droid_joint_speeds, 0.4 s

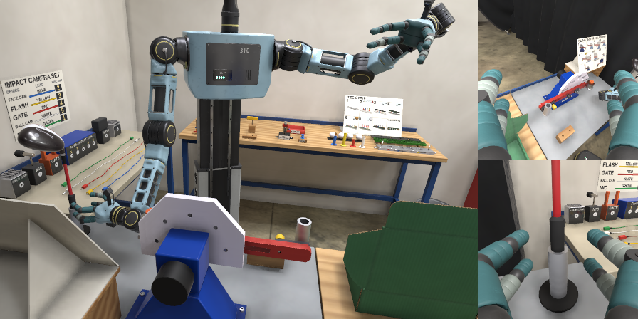R joints 14 4 31 33 93 98 44, 200 -533 934, -63 -77 0, -77 63 0, 59, tips 19 -38 131, 19 38 131, -19 38 131, -19 -38 131. L joints 65 65 -28 79 129 -80 53, 542 304 1488, 39 -87 -30, -87 -45 20, 112, tips 18 66 131, 19 -66 131, -19 -66 131, -19 66 131. Torso joints 932. Base. Camera 1215 -306 1513, -88 28 -39, 28 96 4

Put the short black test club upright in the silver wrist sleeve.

[-0.08, 0.05, 0.03, 0.07, 0.02, -0.08, -0.04, 0.47, 0.000, 0.000, 0.000, 0.000, 0.000, 0.000, 0.000, 0.000, 0.000, 0.000, 0.000, 0.000, 0.00, 0.00, 0.00, 0.00, 0.00, 0.00, 0.00, 0.00, 0.000, 0.000, 0.000, 0.000, 0.000, 0.000, 0.000, 0.000, 0.000, 0.000, 0.000, 0.000, 0.000, 0.000, 0.000, 0.000]
